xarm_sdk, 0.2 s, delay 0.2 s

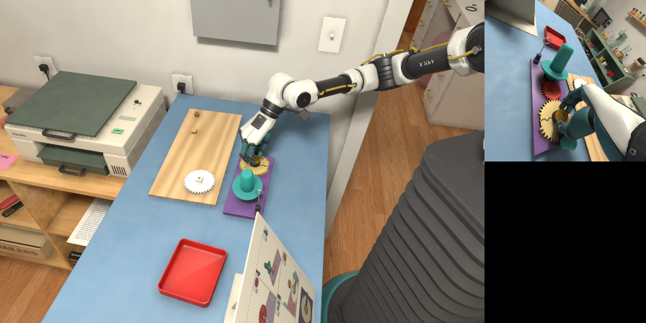R 430 -414 56, 3 1 -100, 91 42 3, 21, tips 15 29 124, 24 65 125, 6 65 125, -10 41 57, -21 41 52. Base. Camera 700 273 783, -22 -67 -71, -95 30 2
arm.set_servo_cartesian([429.9, -413.8, 56.1, 178.3, 0.4, 114.9])
arm.set_gripper_position(187)
arm.move_thumb(15.5, 29.0, 124.2)
arm.move_index(24.3, 65.1, 125.5)
arm.move_middle(5.7, 65.2, 125.0)
arm.move_ring(-9.5, 40.7, 57.0)
arm.move_little(-21.4, 40.6, 51.8)
base.move(0.0, 0.0, 0.0)

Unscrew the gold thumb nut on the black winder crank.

arm.set_servo_cartesian([431.1, -415.1, 55.7, 178.4, 0.1, 156.7])
arm.set_gripper_position(53)
arm.move_thumb(15.9, 41.5, 120.5)
arm.move_index(23.1, 57.8, 123.6)
arm.move_middle(5.5, 60.4, 122.8)
arm.move_ring(-10.2, 43.3, 55.4)
arm.move_little(-21.4, 41.6, 50.8)
base.move(-0.1, 0.0, 0.0)
